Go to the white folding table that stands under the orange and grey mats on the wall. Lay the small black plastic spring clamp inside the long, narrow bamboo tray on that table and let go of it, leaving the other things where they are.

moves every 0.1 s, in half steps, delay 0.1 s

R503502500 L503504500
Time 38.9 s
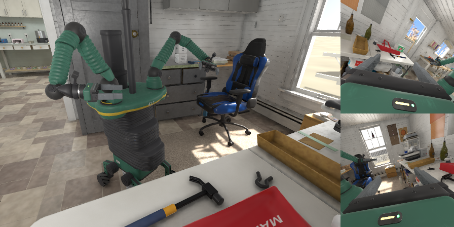C525 R447561447597507524524501403110e389501485 L566558555487507401404473510110e511512621

E501510
E504535
E507564
E509583
E508579
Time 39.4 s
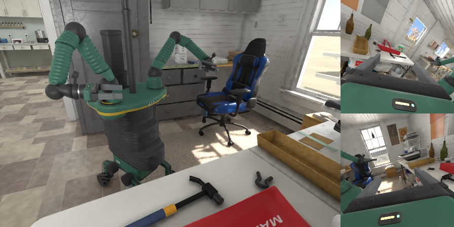C525 R447561447597507524524501403110e389501485 L566558555487507401404473510110e511512621

E505555
hold
hold
hold
hold
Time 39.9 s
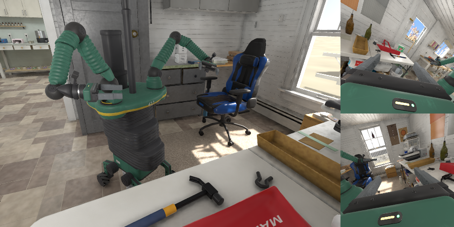C525 R447561447597507524524501403110e389501485 L566558555487507401404473510110e511512621

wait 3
B501496493
B502488479
B504480464
B505472451
B506466440
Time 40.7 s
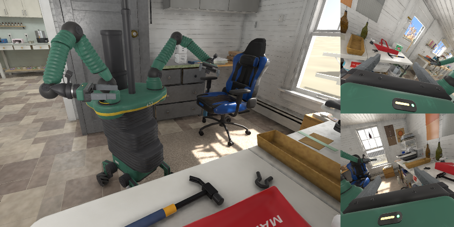C525 R435561440598507516516501401110e378501483 L563559539480507402405473518110e512512605

B506463434
B506462431
B506463432
B506465437
B506470445
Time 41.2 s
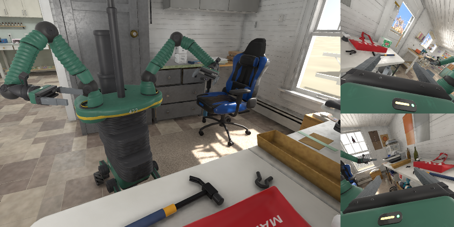C525 R394562425599507491491502400110e351500482 L542558489456507411413473541110e511512566

B505476457
B503485472
B501493487
B506499497
B518502501
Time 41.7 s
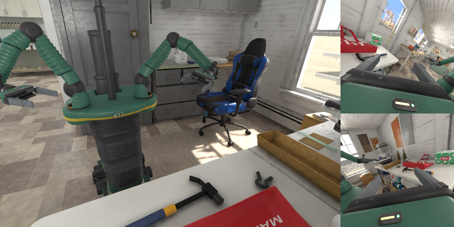C525 R375562422598507480480502402110e343500483 L529558468446507416418473551110e509513552

B532504501
B543504500
B552505500
B558505500
B560506500
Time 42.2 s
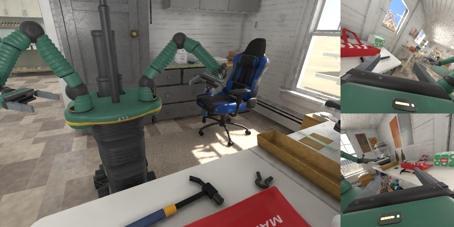C525 R387561404598507480480501402110e355500461 L541558450446507416418473551110e522513531

B559506500
B555506500
B547504500
B536503500
B523502500
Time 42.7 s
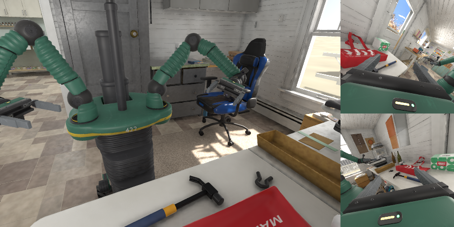C525 R403562378598507480480502402110e369500438 L557559424446507416418472551110e536512507

hold
hold
hold
hold
hold
